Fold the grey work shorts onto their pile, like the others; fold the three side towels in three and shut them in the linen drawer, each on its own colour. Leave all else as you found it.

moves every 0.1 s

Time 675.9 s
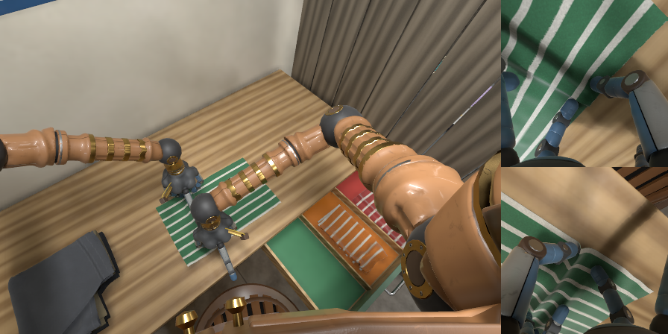C557 R472725314500600500411500455032t500474679i646500658m500526679r354500657e561618353 L438725362499600501410500456031t500524678i642500661m500473678r354500658e374590311 E485557

Rt500505500m500496500 Lt500496501m500504501
R501502499t500505500m500496500 Lt500496501m500504501
Rt500505500m500496500 Lt500496500m500504500
Rt500505500m500496501 Lt500495500m500505500
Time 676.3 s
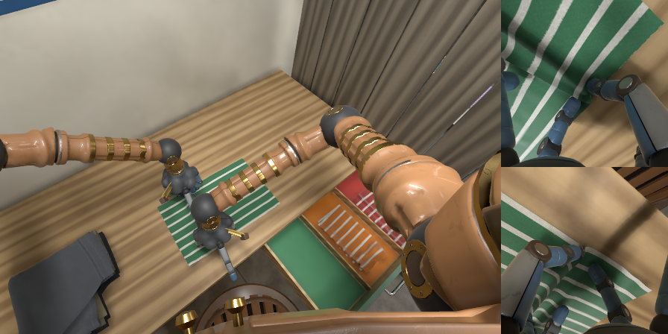C557 R472725314500600500411500455021t500480679i646500658m500521678r354500657e561619353 L438725362499600501410500456020t500518679i642500661m500479679r354500658e374589311 E485557

Rt500505500m500496501 L500501499t500495500m500505500
Rt500505500m500496500 Lt500496500
Rt500505500m500496500 L501502499t500495500m500505500
R501501500t500505500m500496500 Lt500496500m500505500
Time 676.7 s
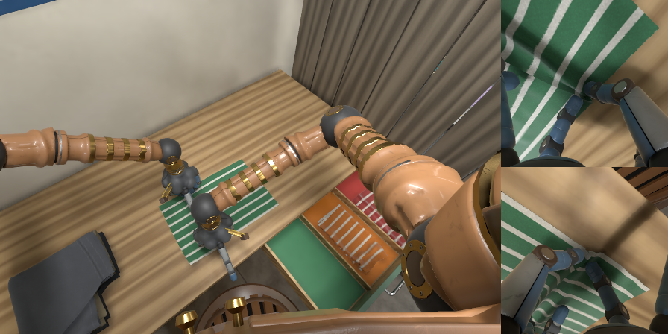C557 R472725313500600500411500455009t500487679i646500658m500515678r354500657e561619353 L438725362500600501410500456009t500512679i642500661m500484679r354500658e374590310 E485557

Rt500505500m500496501 Lt500496500
R500502499t500505500m500496501 Lt500495500m500505500
Rt500506499m500495500 Lm500501499
Rt500506499m499500500 Lt500499499m500504498
